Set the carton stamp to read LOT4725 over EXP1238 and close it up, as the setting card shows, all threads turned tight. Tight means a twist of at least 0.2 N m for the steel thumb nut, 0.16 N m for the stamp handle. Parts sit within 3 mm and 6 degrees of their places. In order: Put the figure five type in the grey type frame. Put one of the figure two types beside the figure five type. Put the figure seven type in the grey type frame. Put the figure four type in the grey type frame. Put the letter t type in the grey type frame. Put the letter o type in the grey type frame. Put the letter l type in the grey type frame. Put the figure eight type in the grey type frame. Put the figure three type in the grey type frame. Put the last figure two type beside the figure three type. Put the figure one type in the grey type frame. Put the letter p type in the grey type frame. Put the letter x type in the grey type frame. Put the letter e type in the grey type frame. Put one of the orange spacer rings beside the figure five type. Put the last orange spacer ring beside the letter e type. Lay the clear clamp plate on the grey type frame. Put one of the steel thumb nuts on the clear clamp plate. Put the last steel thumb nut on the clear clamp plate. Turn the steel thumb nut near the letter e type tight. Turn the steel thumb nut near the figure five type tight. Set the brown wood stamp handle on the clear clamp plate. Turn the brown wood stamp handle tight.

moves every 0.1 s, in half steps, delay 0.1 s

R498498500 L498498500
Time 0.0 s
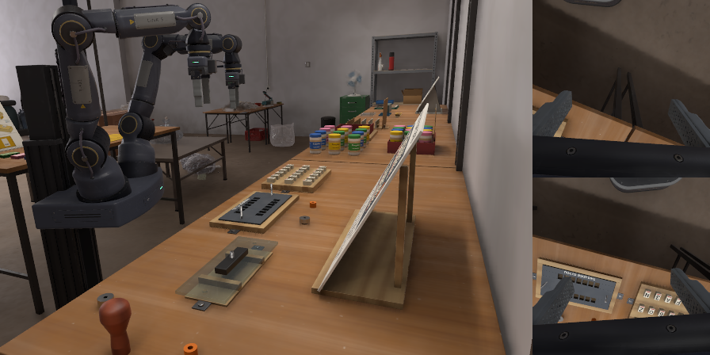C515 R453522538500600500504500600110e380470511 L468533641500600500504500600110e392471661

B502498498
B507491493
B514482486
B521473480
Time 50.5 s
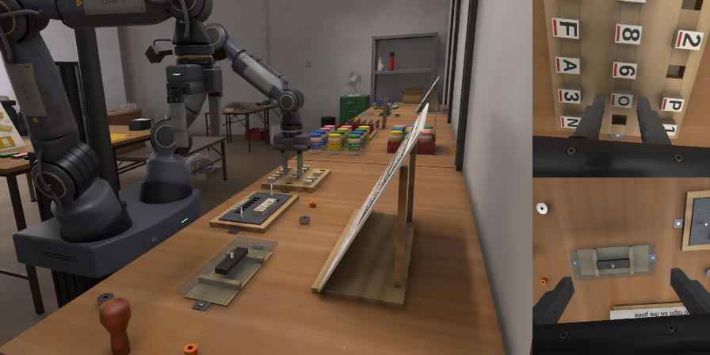C515 R468530427500600500537500593110e390470434 L517582555500600500592500461036e460477581

L498508500
L498502500
hold
L498498500500500498477
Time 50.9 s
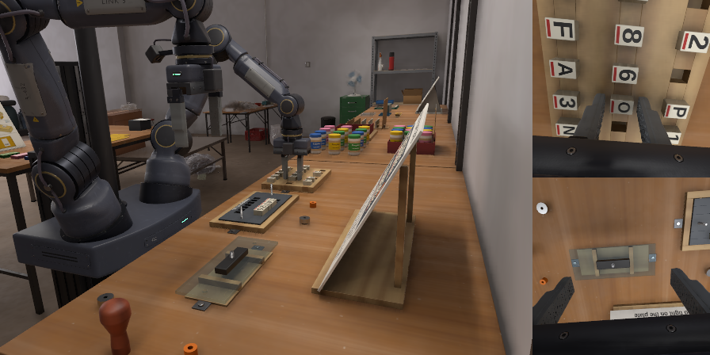C515 R468530427500600500537500593110e390470434 L517585556500600500592500461036e461477581

hold
hold
hold
hold
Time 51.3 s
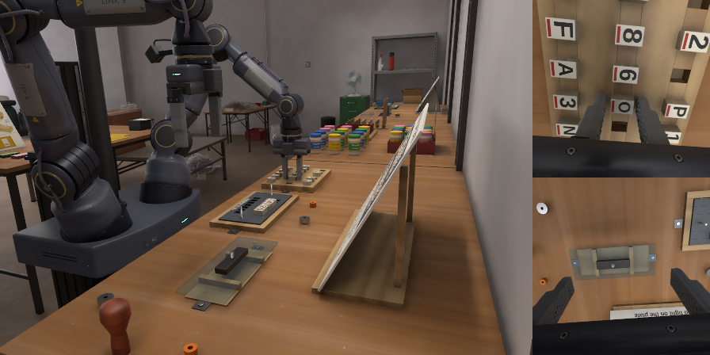C515 R468530427500600500537500593110e390470434 L517585556500600500592500461026e461477581

hold
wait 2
L498470500
L498442496
L490432479
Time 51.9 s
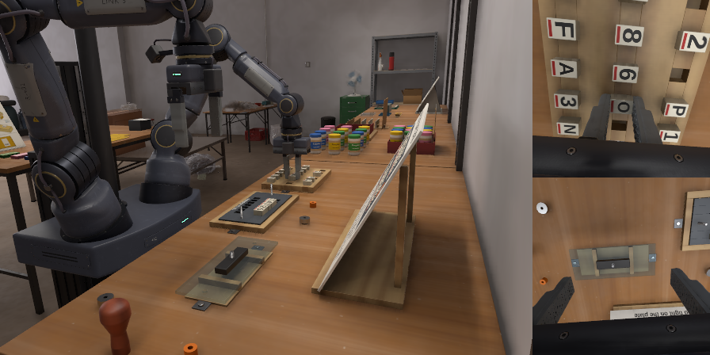C515 R468530427500600500537500593110e390470434 L517582556500600500592500461024e460476581

L484440457
L478464430
L470486404
L467500396
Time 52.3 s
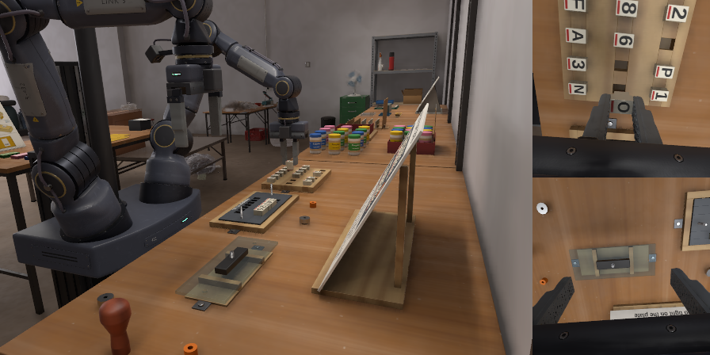C515 R468530427500600500537500593110e390470434 L514570546501600500592499461024e454474580

L465500393
L465500393
L465500395
L467506400
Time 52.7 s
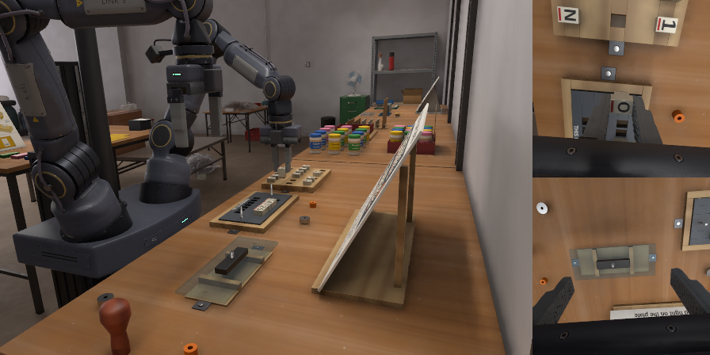C515 R468530427500600500537500593110e390470434 L507571523501600501592500461024e459474573

L470512410
L479526442
L490536473
L495526492
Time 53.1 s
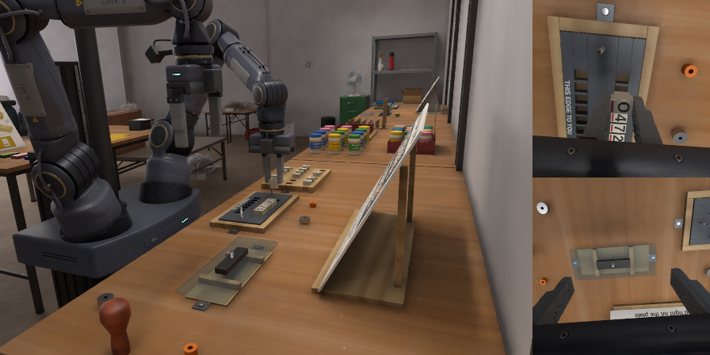C515 R468530427500600500537500593110e390470434 L501574505500600501592500461024e466476563

hold
hold
hold
hold
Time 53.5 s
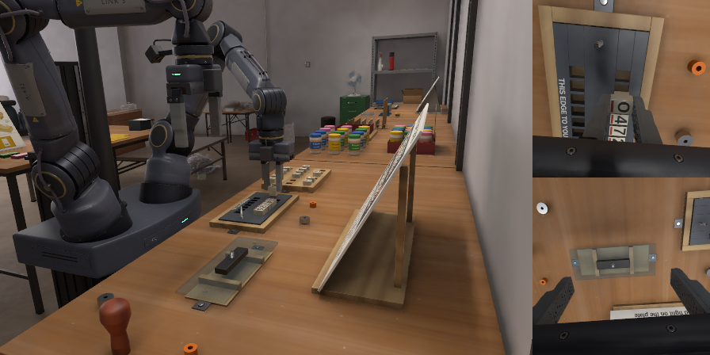C515 R468530427500600500537500593110e390470434 L501577504500600500592500461024e467477561

hold
L500498502
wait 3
L498512500
L498524500
L498528502
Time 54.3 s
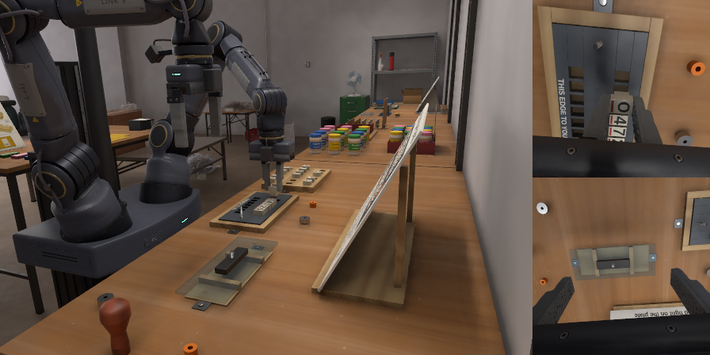C515 R468530427500600500537500593110e390470434 L501578504501600500592500461024e468477561

L500526502
L500524500
L498518500500500500512
L498510502
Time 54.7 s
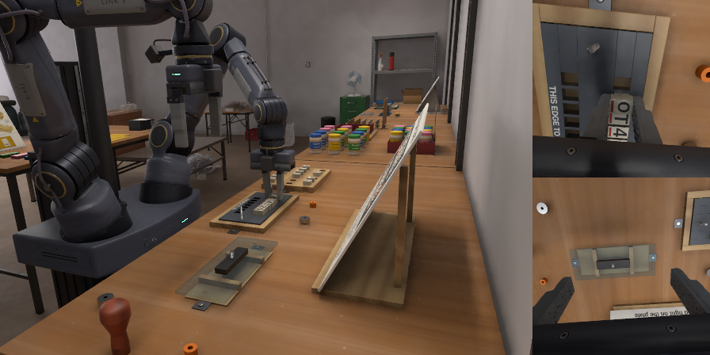C515 R468530427500600500537500593110e390470434 L501584504500600500592500461024e471479559

hold
hold
hold
L498500500
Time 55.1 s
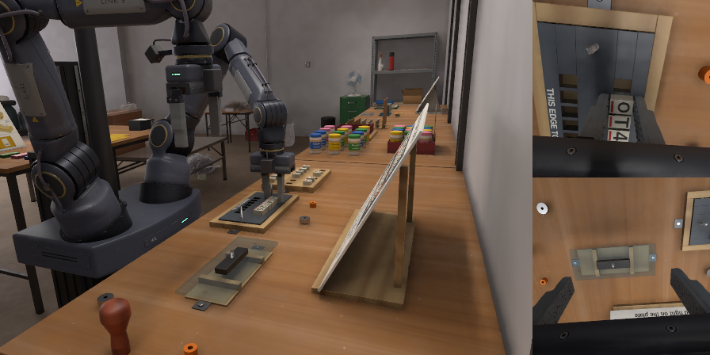C515 R468530427500600500537500593110e390470434 L501586504500600500592500461035e471480558

hold
hold
hold
L498470502
L501444510
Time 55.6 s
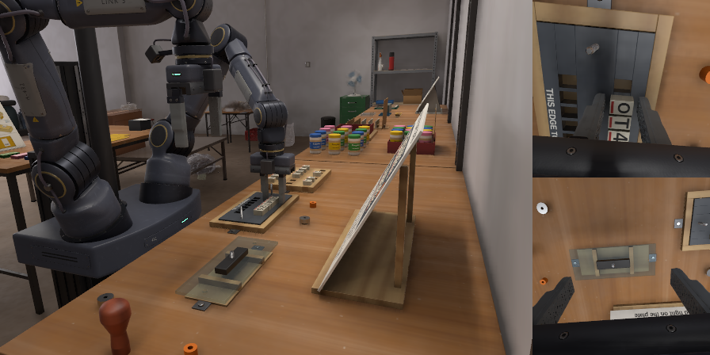C515 R468530427500600500537500593110e390470434 L501585504500600501592500461036e471480558

L509442533
L519458561
L529476586
L533492600
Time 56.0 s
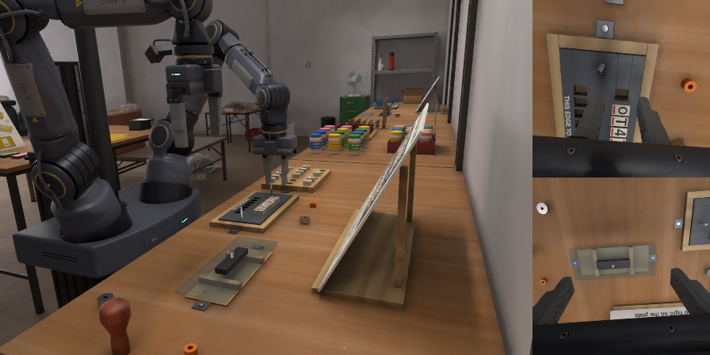C515 R468530427500600500537500593110e390470434 L504574513500600500592500461036e465476566

L533498604
L533498606
L533500604500500500500
L535500603
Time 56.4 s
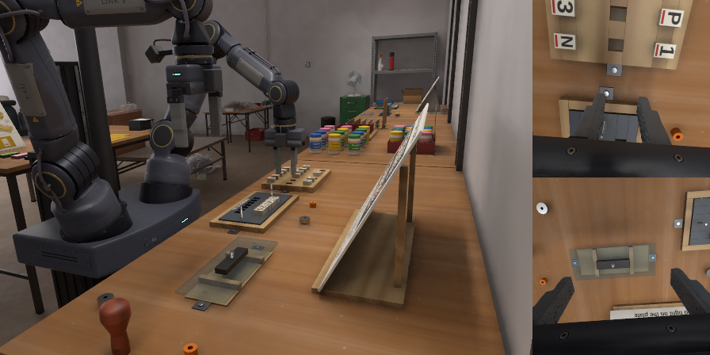C515 R468530427500600500537500593110e390470434 L512574536500600500592500461036e459475576

L535498605
L535498603
L535498603
L533498604
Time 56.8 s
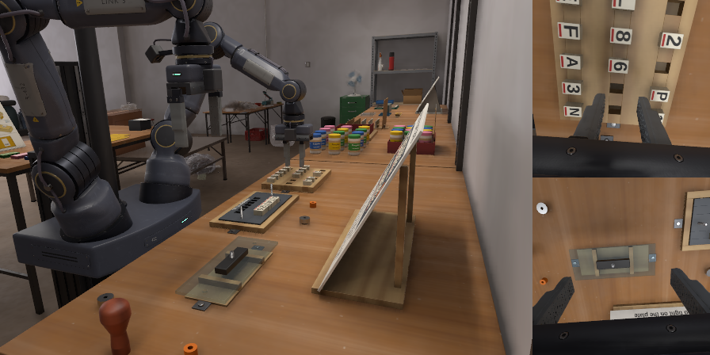C515 R468530427500600500537500593110e390470434 L520574558500600500592500461036e457475581

L531502600
L528508590
L519522561
L509532529
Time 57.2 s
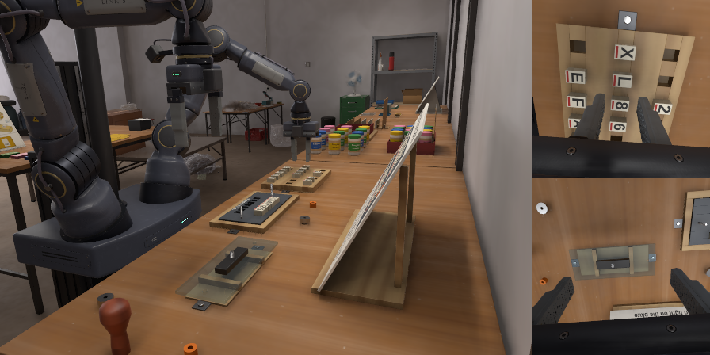C515 R468530427500600500537500593110e390470434 L527576579500600500592500461036e459477585

L501524508
hold
hold
hold
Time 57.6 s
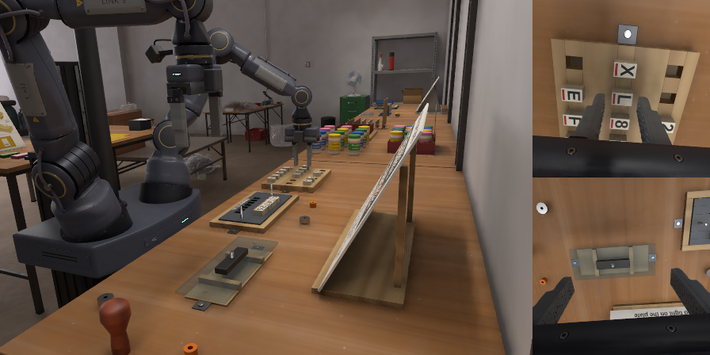C515 R468530427500600500537500593110e390470434 L528580581500600500592500461036e461479586

L500498500
hold
L498504500
L498518500
L498524500
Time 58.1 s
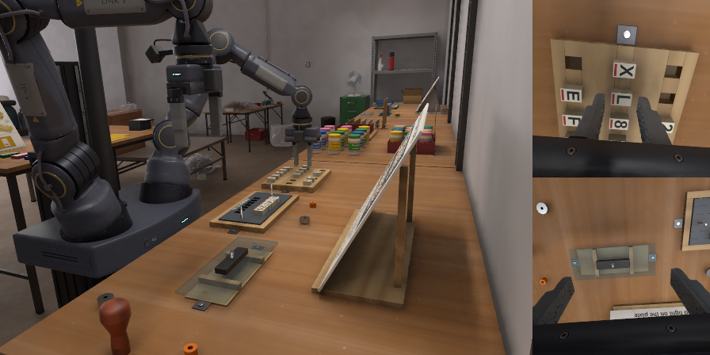C515 R468530427500600500537500593110e390470434 L528580581500600500592500461036e462479586

L498522500
L498512500
L498504500
hold
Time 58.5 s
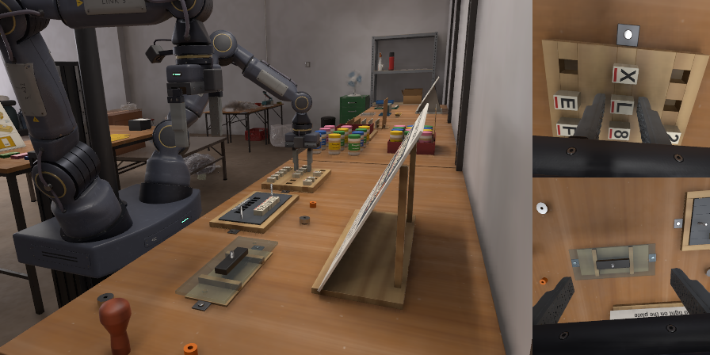C515 R468530427500600500537500593110e390470434 L528585581500600500592500461036e464481586

hold
L498498500500500500477
hold
hold
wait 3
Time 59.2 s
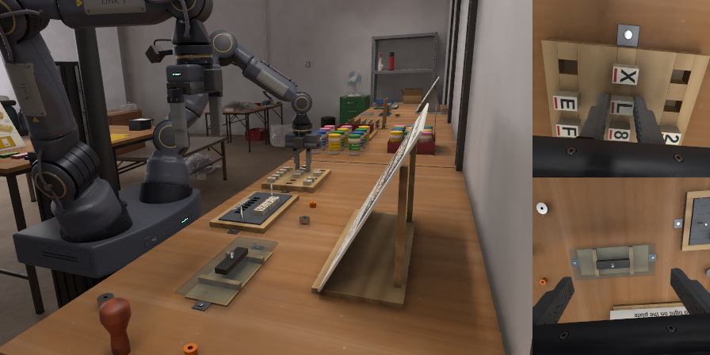C515 R468530427500600500537500593110e390470434 L528585581500600500592500461024e464481586

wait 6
L498498498
hold
hold
L498472498
L496444496
L490432479
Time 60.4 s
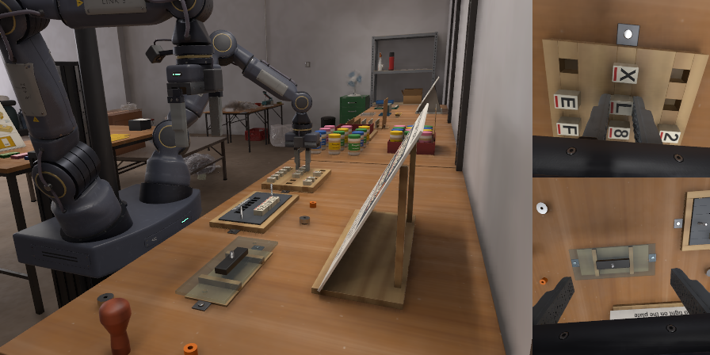C515 R468530427500600500537500593110e390470434 L528583581500600500592500461024e463480586

L484438457
L476460428
L466484407
L463496399
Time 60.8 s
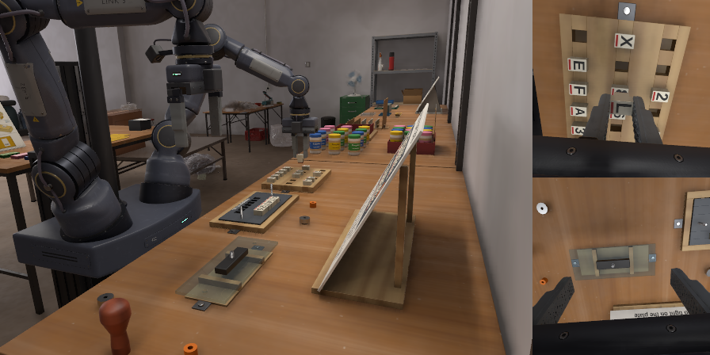C515 R468530427500600500537500593110e390470434 L525571571500600500592500461024e456476584

L463500395
L465500399
L463500399
L463500397
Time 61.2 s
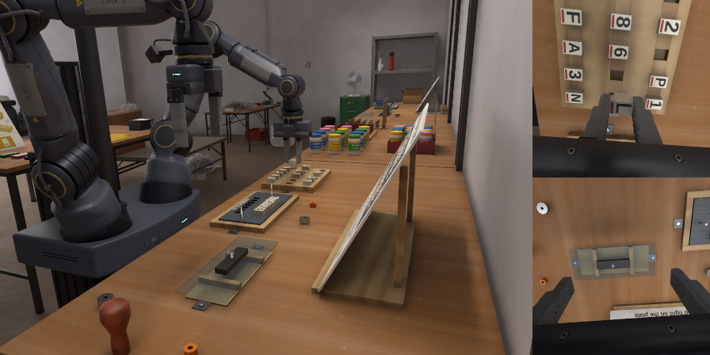C515 R468530427500600500537500593110e390470434 L517571549500600500592500461024e456474580

L463498399
L463498399
L465500401
L466506405
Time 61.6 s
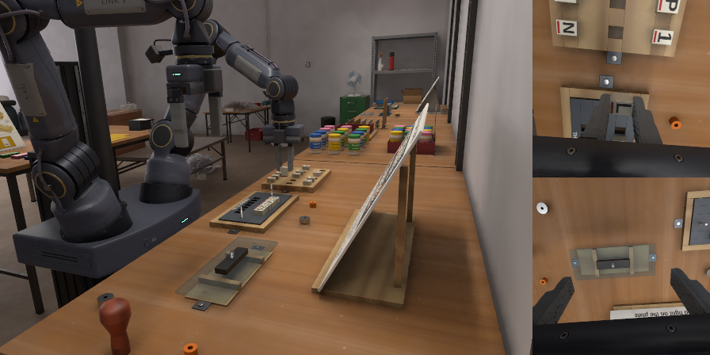C515 R468530427500600500537500593110e390470434 L509571526500600500592500461024e459474574

L469514416
L481526447
L490534475
L496524494
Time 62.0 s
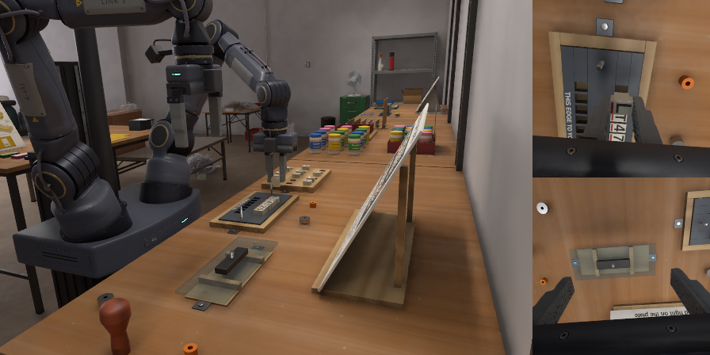C515 R468530427500600500537500593110e390470434 L503574509500600501592500461024e465476565

hold
hold
hold
hold
